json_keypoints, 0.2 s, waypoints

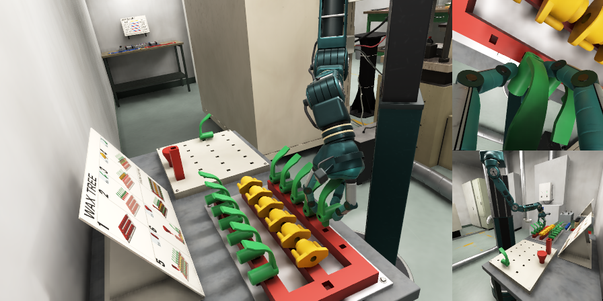R 12 482 941, 11 7 -99, 72 -69 3, 34, tips 0 -23 154, 22 13 154, -24 14 154. Base. Camera -58 1035 1369, 43 -78 -44, -90 -43 -13
{"arm": {"points": [-1.4, 473.6, 1059.8, -7.3, 501.0, 940.0, 31.7, 463.6, 941.7], "thumb": [0.0, -23.0, 153.8], "index": [22.2, 12.8, 154.3], "middle": [-23.7, 13.7, 154.4]}, "base": [0.0, 0.0, 0.000]}

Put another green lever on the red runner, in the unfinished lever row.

{"arm": {"points": [-0.6, 472.4, 1055.0, -1.6, 495.5, 935.5, 27.0, 468.1, 936.6], "thumb": [0.0, -6.6, 147.1], "index": [15.4, 8.9, 151.8], "middle": [-18.0, 10.4, 153.1]}, "base": [-0.2, 0.0, 0.000]}
